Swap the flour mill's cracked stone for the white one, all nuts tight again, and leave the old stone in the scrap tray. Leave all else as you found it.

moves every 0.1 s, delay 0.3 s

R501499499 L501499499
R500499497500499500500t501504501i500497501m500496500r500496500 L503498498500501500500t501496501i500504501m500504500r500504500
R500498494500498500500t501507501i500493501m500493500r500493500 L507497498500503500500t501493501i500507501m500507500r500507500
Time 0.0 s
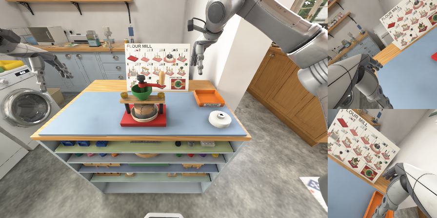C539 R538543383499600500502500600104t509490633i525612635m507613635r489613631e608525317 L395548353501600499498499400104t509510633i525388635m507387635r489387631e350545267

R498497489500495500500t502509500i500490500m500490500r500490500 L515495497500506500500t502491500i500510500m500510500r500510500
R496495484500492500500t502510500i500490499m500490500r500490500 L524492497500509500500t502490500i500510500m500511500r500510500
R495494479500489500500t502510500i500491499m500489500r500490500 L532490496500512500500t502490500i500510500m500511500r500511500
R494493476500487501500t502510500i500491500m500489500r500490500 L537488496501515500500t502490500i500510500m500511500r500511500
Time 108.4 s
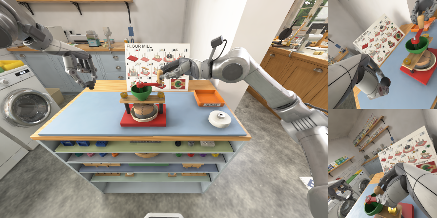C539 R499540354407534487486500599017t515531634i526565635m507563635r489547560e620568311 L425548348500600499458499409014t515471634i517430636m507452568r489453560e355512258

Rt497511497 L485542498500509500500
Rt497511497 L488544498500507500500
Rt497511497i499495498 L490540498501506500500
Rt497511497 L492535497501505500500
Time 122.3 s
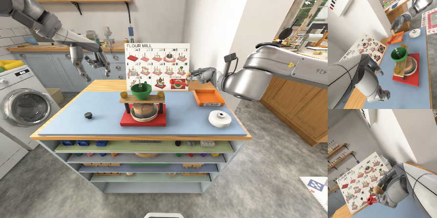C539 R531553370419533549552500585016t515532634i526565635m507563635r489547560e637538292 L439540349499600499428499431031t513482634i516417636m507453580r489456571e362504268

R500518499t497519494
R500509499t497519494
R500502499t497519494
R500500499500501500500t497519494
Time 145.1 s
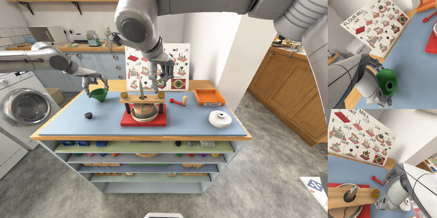C539 R497550350499600500551501586030t513518634i516583636m506547580r489543572e569491315 L410577383500600499448499414078t511497634i526404636m507403635r488454560e363515281

Lt499504500i500495500m500495500r500500501
Lt499507499i500492500m500492500r500502505
Lt499509499i499490500m500490500r501501506
Lt499508499i499493500m500490500r501501506
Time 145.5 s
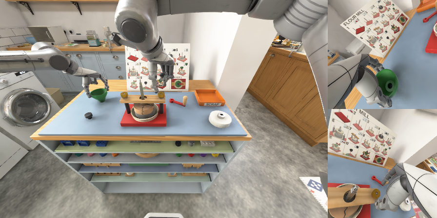C539 R497550350499600500551501586030t513518634i516583636m506547580r489543572e569491315 L410577383500600499448499414083t510499634i526401636m507400635r488454560e363515281

Li499494499r500501506
hold
Lr500501503
hold
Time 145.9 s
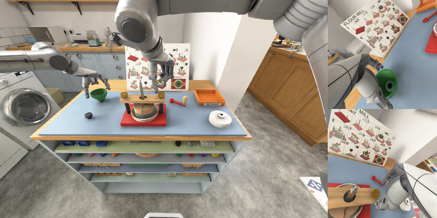C539 R497550350499600500551501586030t513518634i516583636m506547580r489543572e569491315 L410577383500600499448499414104t509509633i526390635m507388635r489456568e363515281

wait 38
R501499499500501500500i500498500 L501495498
R501500499500503500500t501506499i501493499m500500499r500500499 L502490498
R501501499500507500500t500501500i500498500m501500500e492496498 L502481498
R502502499500509500500t500503500i500496500e489491495 L502474498
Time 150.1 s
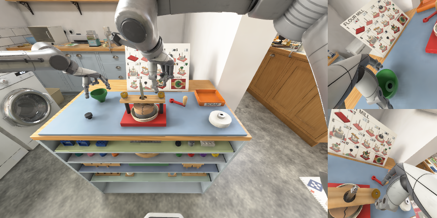C539 R497550350499600500552501586030t513518634i516583636m506547580r489543572e569491315 L410576383500600499448499414104t509510633i525388635m507387635r489457571e363515281

R502502499500512500500t500500501i500501500m500500501 L503468494501502500500
R502503499500513500500r500500501e485493496 L506466489501504500500
R502504499500514500500e484492495 L511470481500506500500
R501502499501514500500 L515474473500509500500
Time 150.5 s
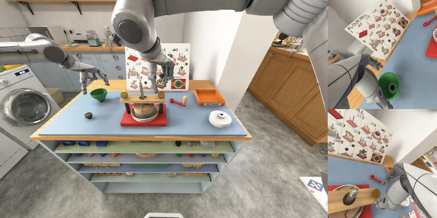C539 R497551350499600499562501579025t514522634i516579636m507547580r489543571e565489314 L411567382500600499448499415104t509510633i525388635m507387635r489457571e363513280

R502502499500514500500e484496497 L517479468500511500500
R502503500500514500500e483494495 L517482467499511500500
R501503500500514500500 L518483468499511500500
R501504499500514500500e483498498 L518483468499511500500
